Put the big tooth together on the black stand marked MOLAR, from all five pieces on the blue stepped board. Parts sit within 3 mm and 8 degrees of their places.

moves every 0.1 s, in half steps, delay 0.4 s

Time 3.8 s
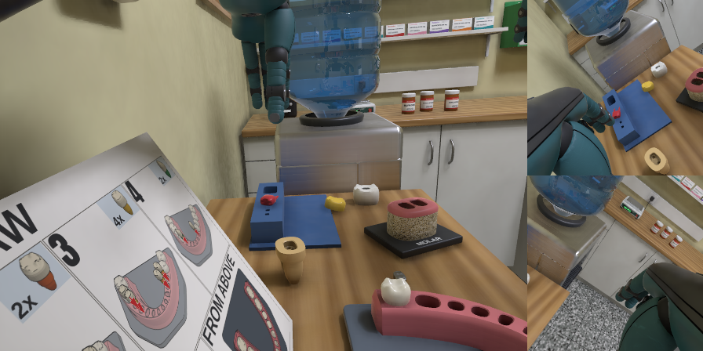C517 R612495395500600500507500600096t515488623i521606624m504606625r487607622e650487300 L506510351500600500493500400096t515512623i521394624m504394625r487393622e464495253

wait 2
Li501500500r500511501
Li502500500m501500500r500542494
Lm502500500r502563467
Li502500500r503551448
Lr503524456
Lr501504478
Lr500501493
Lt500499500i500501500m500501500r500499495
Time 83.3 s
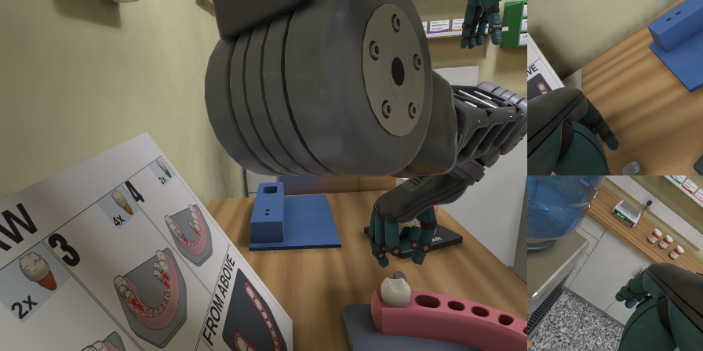C517 R616495444500600500507500600096t515488623i521606624m504606625r487607622e654487348 L547569364500600501600500504020t515478624i515429625m506457574r490460566e510503303

L500512500
L500516500500502500500
L500518500
L500520502500502500500
L500520502
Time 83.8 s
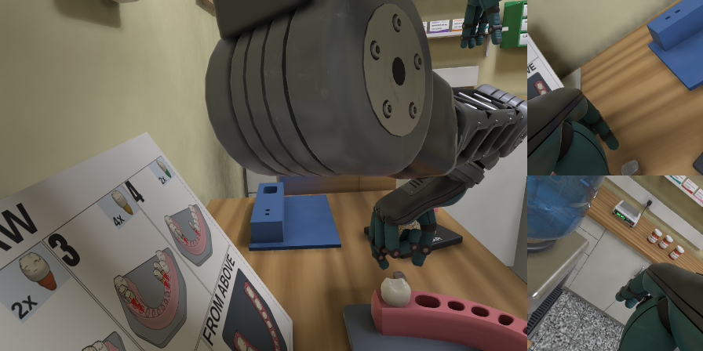C517 R616495444500600500507500600096t515488623i521606624m504606625r487607622e654487349 L547570364500600501600500504020t515478624i515429625m506457574r490460566e510503302

L500516502
L500512502500502500500
L500508502
hold
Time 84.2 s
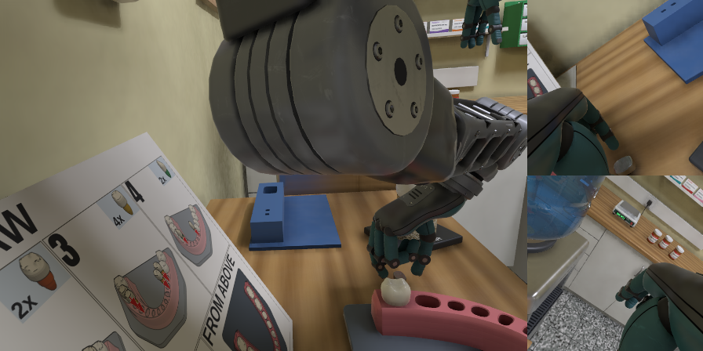C517 R616495444500600500507500600096t515488623i521606624m504606625r487607622e654487349 L547574364500600500600500503020t515478624i515429625m506457574r490460566e511503303

hold
hold
Lt500494500i500505500
L502500498
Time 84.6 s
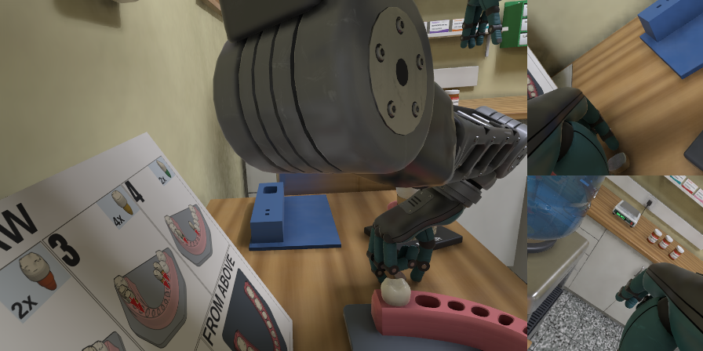C517 R616495444500600500507500600096t515488623i521606624m504606625r487607622e654487349 L547577365500600500600500502020t515478624i515429625m506457574r490460566e511504304

Li500505500
Lt500495500i500505500
Lt500496500i500505500
Lt500496500i500505500
Lt500495500i501505500
Li501505500
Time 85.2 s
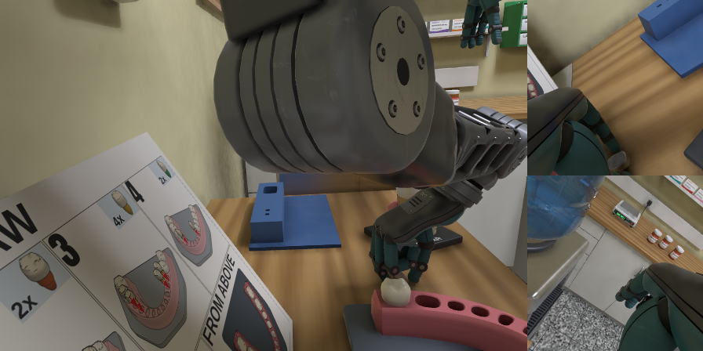C517 R616495444500600500507500600096t515488623i521606624m504606625r487607622e654487349 L548577364500600500600500502012t515472624i515433625m506457574r490460566e511504304

Lt500495500i501506500
Lt500496499i500504499m500500499
Lt501493497i501507497m500500497r500500497
hold
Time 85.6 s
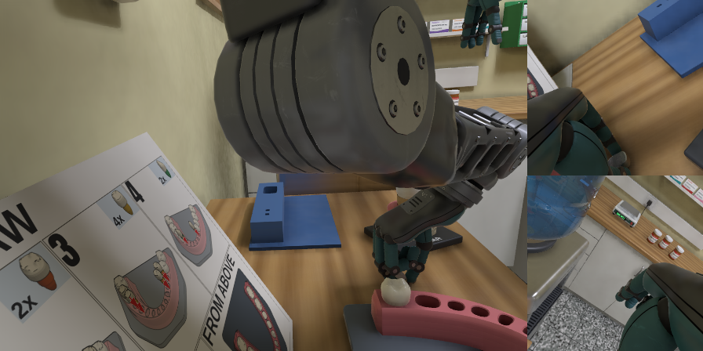C517 R616495444500600500507500600096t515488623i521606624m504606625r487607622e654487349 L548577364500600500600500502004t515467625i516439626m506457575r490460566e511504304

Lt500490497i501510497m500500497r500500497
Li501509498m500500497r500500497
Lm500500497r500500497
hold
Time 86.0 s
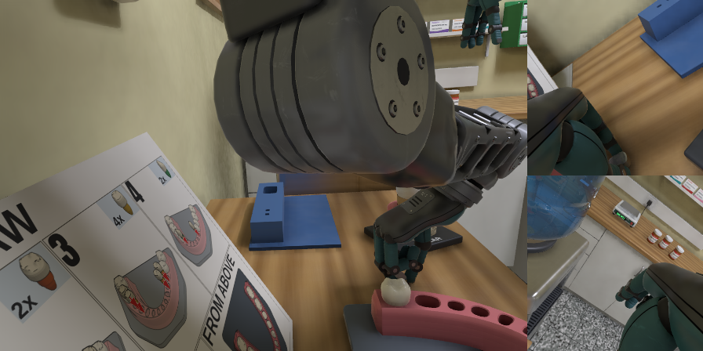C517 R616495444500600500507500600096t515488623i521606624m504606625r487607622e654487349 L548577364500600500600500502003t515467624i516441626m506456573r490460564e511504304

Lt501491498m500500497r500499497
hold
hold
Lm500500497r500499499
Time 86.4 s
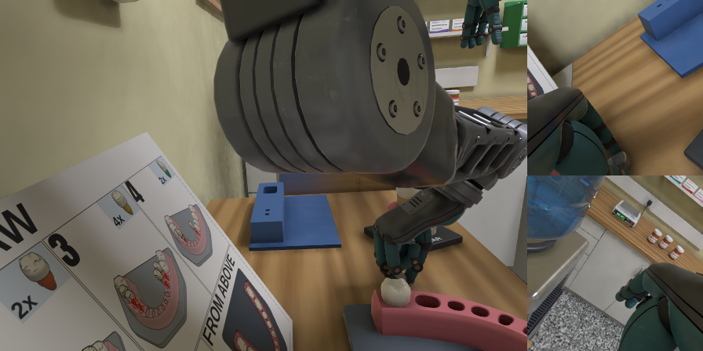C517 R616495444500600500507500600096t515488623i521606624m504606625r487607622e654487349 L548577364500600500600500502002t515466624i516441626m506456569r490460561e511504304

hold
hold
hold
hold
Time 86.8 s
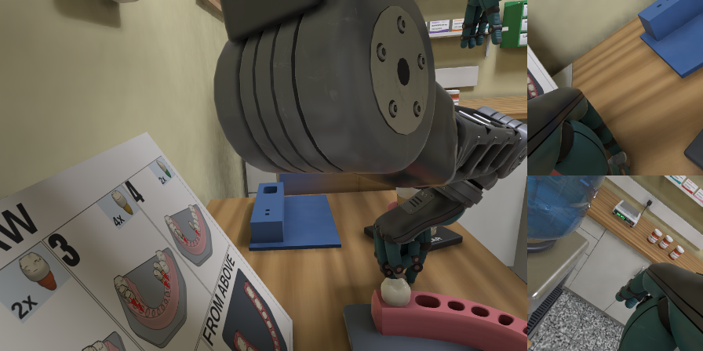C517 R616495444500600500507500600096t515488623i521606624m504606625r487607622e654487349 L548577364500600500600500502003t515466625i516441626m506456567r490459558e511504304

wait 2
L500496500
L500494500
L500490498
L498486498
L498478500
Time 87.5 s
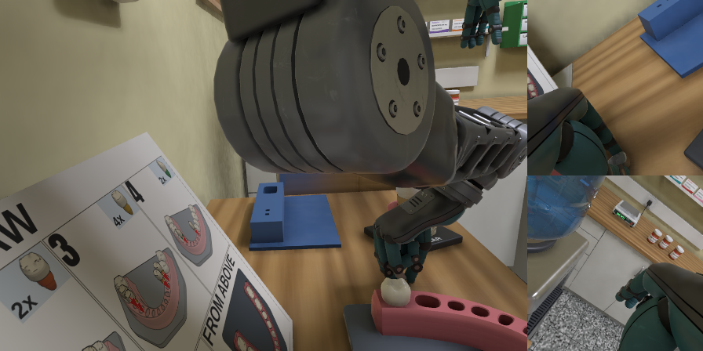C517 R616495444500600500507500600096t515488623i521606624m504606625r487607622e654487349 L548576364500600500600500502003t515466625i516441626m506456565r490458558e511504304

L500472502
L502460504500502500500t502491497m500499500
L505448506500504500500e490502501
L505440509500510500500e488502503
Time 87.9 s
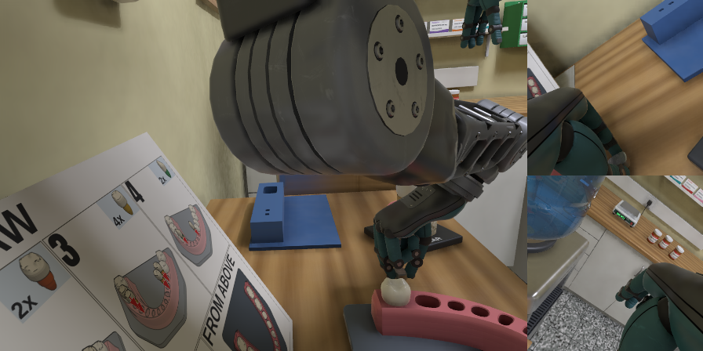C517 R616495444500600500507500600096t515488623i521606624m504606625r487607622e654487349 L547574364500600500600500502003t515466625i516441626m506456565r490458558e511503303

L508436515500518500500e501500494
L512436521498526500500e511498489
L515440524498530500500e508500497
L514448531500534500500e493502513
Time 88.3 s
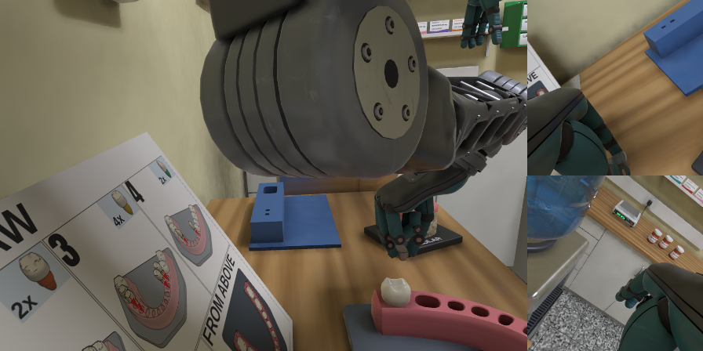C517 R616495444500600500507500600096t515488623i521606624m504606625r487607622e654487349 L548562366500600501600500498003t516466624i516441626m506455565r490458558e509504303

L514458533502536500500
L516466530502538502500
L517472528500536500500
L515476526500536500500
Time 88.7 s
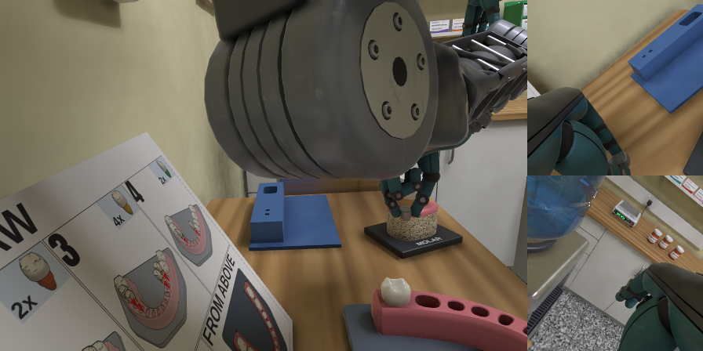C517 R616495444500600500507500600096t515488623i521606624m504606625r487607622e654487349 L551551370501600500598499480003t516466624i516441626m506455565r490458558e510503301

L515478526500536500500
L517482526500536500500
L517486528500536500500
L517488528502536498500
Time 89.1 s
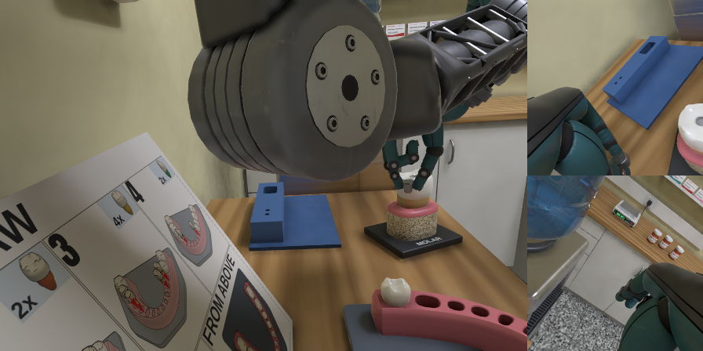C517 R616495444500600500507500600096t515488623i521606624m504606625r487607622e654487349 L554543377500600500587500451003t516466624i516441626m506455565r490458558e505504308

L515490528500536498500e473498531
L518492530500536500500
L518496534500536500500
L518500534500536498500
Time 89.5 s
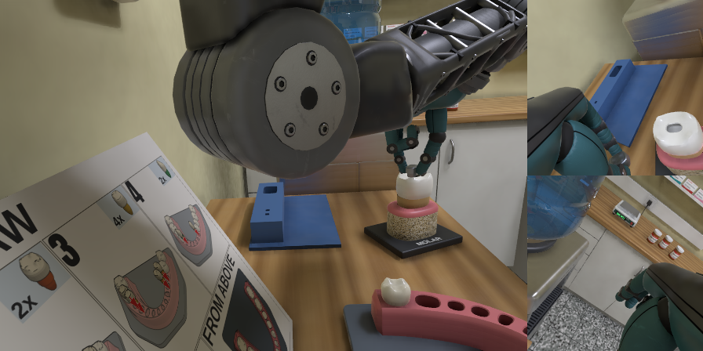C517 R616495444500600500507500600096t515488623i521606624m504606625r487607622e654487349 L558539383500600500570500429003t516466624i516441626m506455565r490458558e501505314

L516502534502536498500
L514506533502532500500
L514510531500526500500
L511514525500516500500
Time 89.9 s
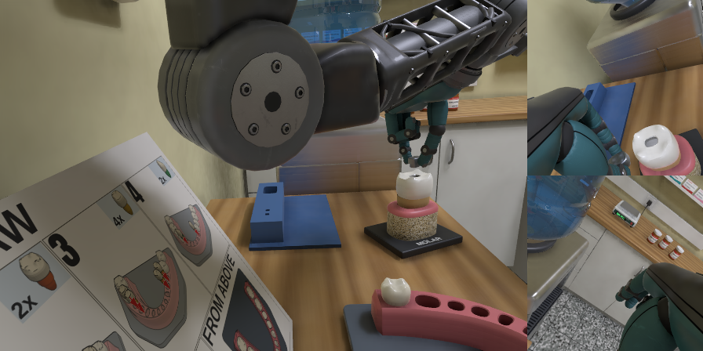C517 R616495444500600500507500600096t515488623i521606624m504606625r487607622e654487349 L561539389500600500552500414003t516466624i516441626m506455565r490458558e497504319

L508514517500508500500
L503510508500504498500
hold
hold
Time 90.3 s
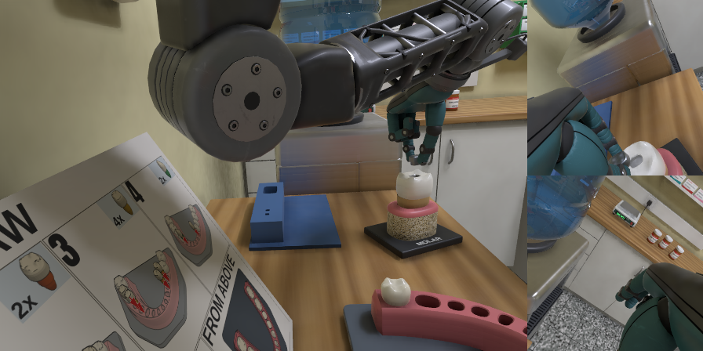C517 R616495444500600500507500600096t515488623i521606624m504606625r487607622e654487349 L565541397500600500531500405003t516466624i516441626m506455565r490458558e494503326

hold
L502502502
L502506504500502500500t501491498i502510497
L502508504
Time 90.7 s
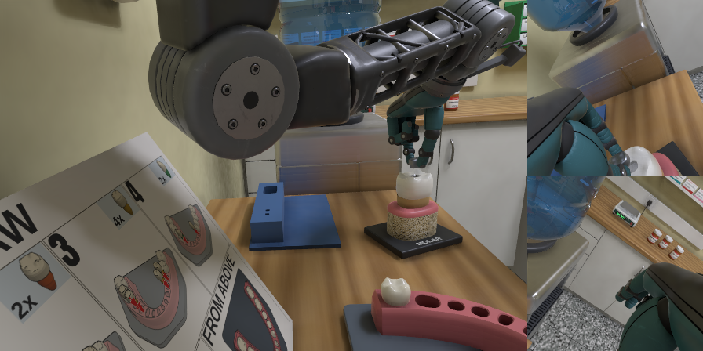C517 R616495444500600500507500600096t515488623i521606624m504606625r487607622e654487349 L565542398501600500529500404003t516466624i516441626m506455565r490458558e494503326

L500508502
L500508500
L500508500
L500506500
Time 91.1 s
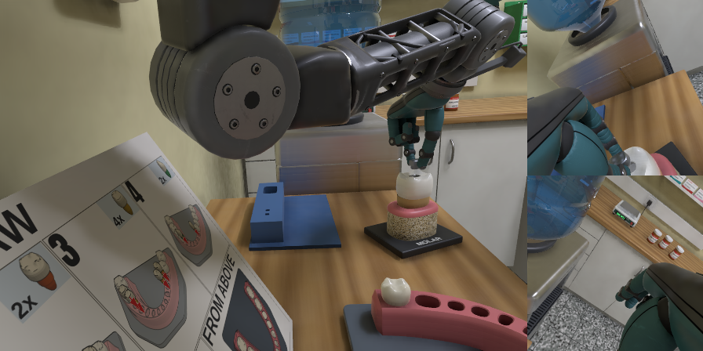C517 R616495444500600500507500600096t515488623i521606624m504606625r487607622e654487349 L566543398501600500528500404003t516466625i516441626m506455565r490458558e494503326

L500504500
hold
hold
hold
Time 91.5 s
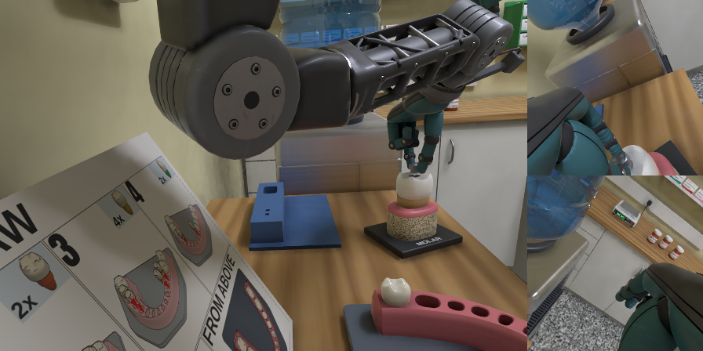C517 R616495444500600500507500600096t515488623i521606624m504606625r487607622e654487349 L566544398501600500528500404003t516466625i516441626m506455565r490458558e494503326

hold
L498502500
L498504500
hold
L500504500
L500506500
L500506500
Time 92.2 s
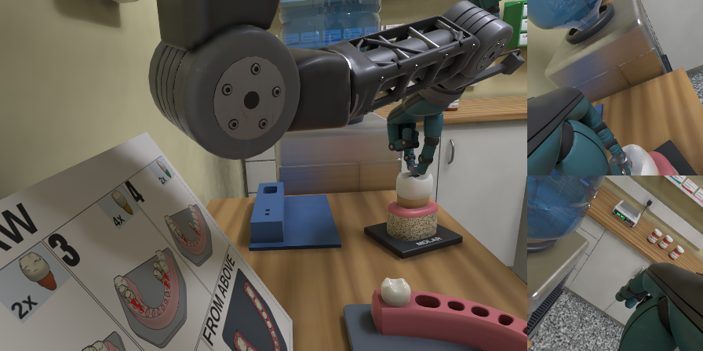C517 R616495444500600500507500600096t515488623i521606624m504606625r487607622e654487349 L566545398501600500528500404003t516466625i516441626m506455565r490458558e494503326

L500504500
L500504500
Le497500506
L500500500
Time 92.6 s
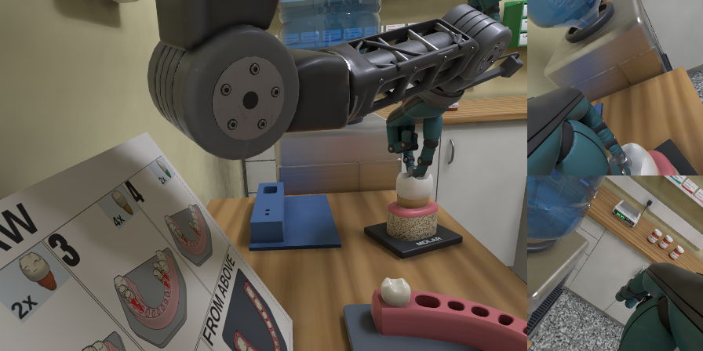C517 R616495444500600500507500600096t515488623i521606624m504606625r487607622e654487349 L565546398501600500528500404003t516466625i516441626m506455565r490458558e494503326

hold
hold
hold
hold
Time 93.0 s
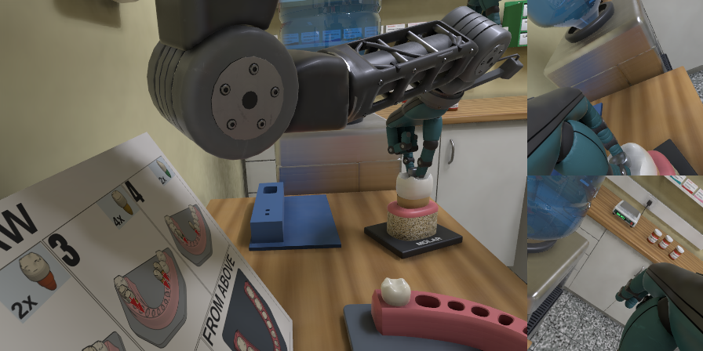C517 R616495444500600500507500600096t515488623i521606624m504606625r487607622e654487349 L565546398501600500528500404003t516466625i516441626m506455565r490458558e493503327

hold
Lt501494498i500507498
Lt500498500i500502500e505500493
L500498500t500501500i500499500
Lt500503500i500497500
Lt500505499i500494499
Lt500518499i500482499m500502503r500501504
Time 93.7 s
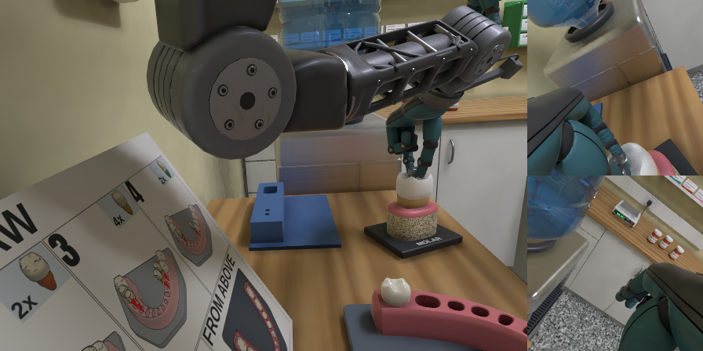C517 R616495444500600500507500600096t515488623i521606624m504606625r487607622e654487349 L565546398501600500528500404003t516467625i516441626m506455565r490458558e493503327

Lt500514499i500485499m500501504r500501505
Li499490500m500500506r500501506
Li499498500m500500506r500501504
Lt499500500m500500505r500501503
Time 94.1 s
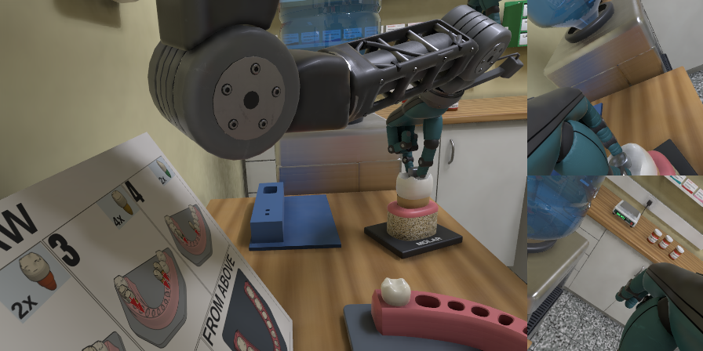C517 R616495444500600500507500600096t515488623i521606624m504606625r487607622e654487349 L565546398501600500528500404008t516470625i516438626m506455565r490458558e494503326

Lt500500501
Lr500500501
Lm500500501
L500498500
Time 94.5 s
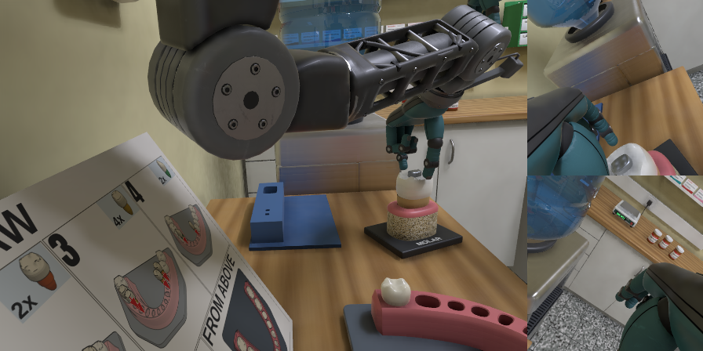C517 R616495444500600500507500600096t515488623i521606624m504606625r487607622e654487349 L565546398501600500528500404028t515483624i515423625m506456572r490460564e494503326

L500494500
L500490500
L500486500
L502482500
L502480500
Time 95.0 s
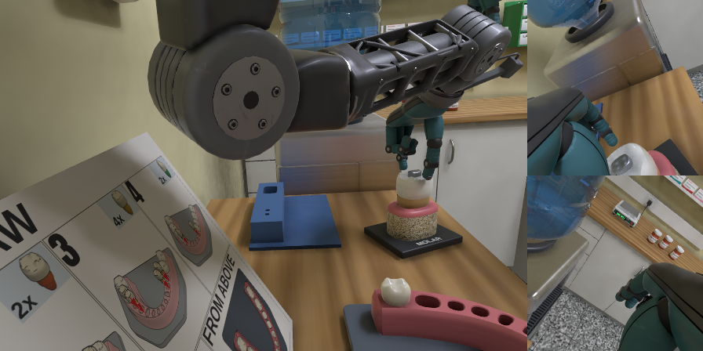C517 R616495444500600500507500600096t515488623i521606624m504606625r487607622e654487349 L565546398501600500528500404028t515483625i515423625m506456574r490460566e494503326

L500478500
L498480500
hold
L500498500
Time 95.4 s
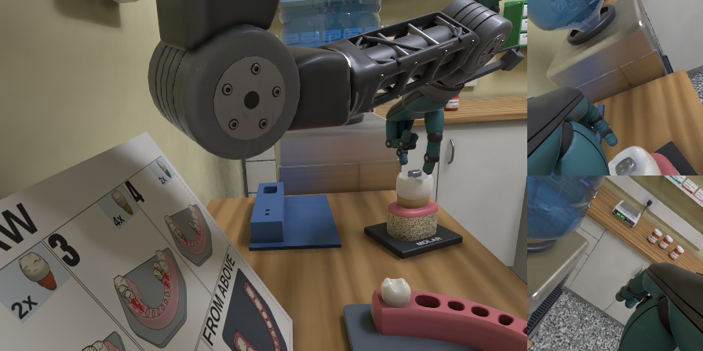C517 R616495444500600500507500600096t515488623i521606624m504606625r487607622e654487349 L566542398501600500528500404028t515483625i515423625m506456574r490460566e494503326

hold
hold
L493496491500504502500t500507500i500493500
L486490481500508502500t500519500i500481500
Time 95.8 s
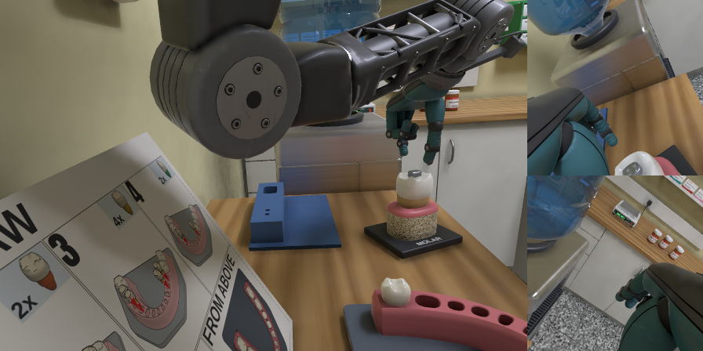C517 R616495444500600500507500600096t515488623i521606624m504606625r487607622e654487349 L565539398501600500528500404028t515483625i515423625m506456574r490460566e494503326

L477488472500512500500t500527499i500473499
L470488467500512500500t500522498
L463490458500512500500i501489498
L460492450500512500500e435484473
L458494448500512500500i500499500
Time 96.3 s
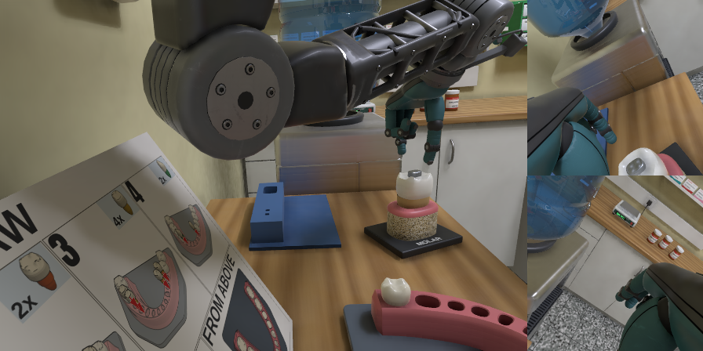C517 R616495444500600500507500600096t515488623i521606624m504606625r487607622e654487349 L563538396500600500524500403047t515495625i515410626m506456574r490460566e489503324

L458496450498512500500
L458498452498510500500
L458498452500508500500
L460498452500508500500
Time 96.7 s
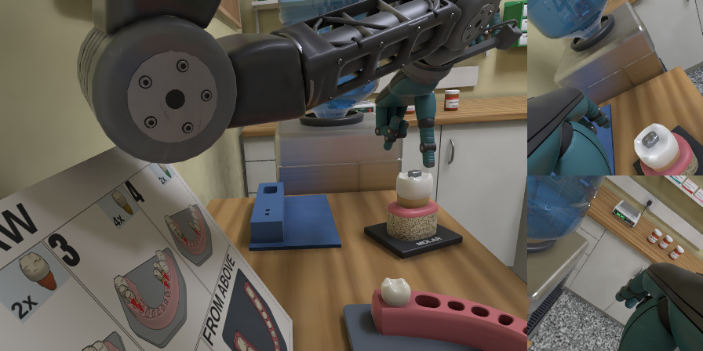C517 R616495444500600500507500600096t515488623i521606624m504606625r487607622e654487349 L556536387500600501516501401072t515512623i515394624m506456574r490460566e480501320

L460500452500508500500
L465500458500508500500
R494502499 L496500500500500500500
L500498498
